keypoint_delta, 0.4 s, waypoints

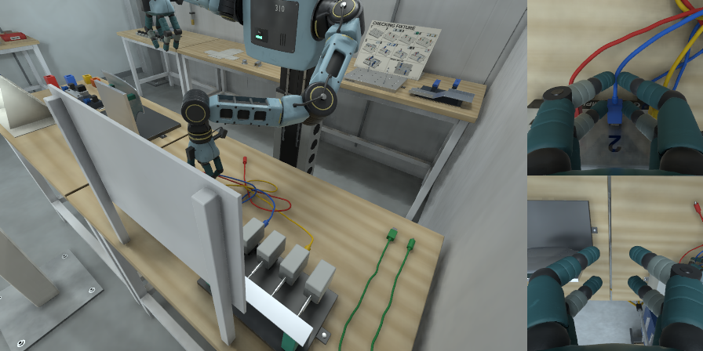R -302 212 897, 0 100 0, 80 0 -60, 29, tips 19 -23 131, 19 22 131, -19 23 131, -19 -23 131. L -154 496 586, 0 100 1, 79 0 -61, 1, tips 18 9 129, 19 -8 129, -19 -14 131, -19 14 130. Base. Camera 1360, 1 64 77, 100 -2 0

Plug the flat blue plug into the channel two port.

R500500500496500503503500497i500501500m500500500r500500500 L495500495497500503504500497t500481490i500527483m500532481r500468481 B500500500
